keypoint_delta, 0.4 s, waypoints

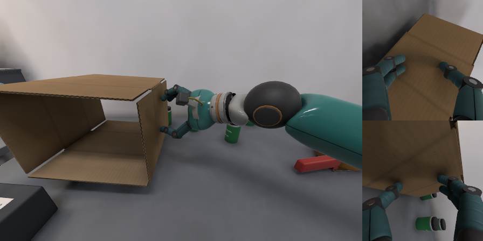R -39 131 325, -75 29 60, 10 -84 53, 69, tips 0 -48 146, 12 36 146, -12 41 147. L -345 132 329, 72 44 53, 11 -84 53, 65, tips 0 41 145, 12 -41 146, -12 -42 147. Base. Head 0 26. Camera 1071, 0 44 90, 100 0 0

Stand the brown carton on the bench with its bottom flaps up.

R525426506492501462488555474t500513499i500501500m500494499 L534430510512531480512509440t500502500i500500500m500501500 B500499500 E502499
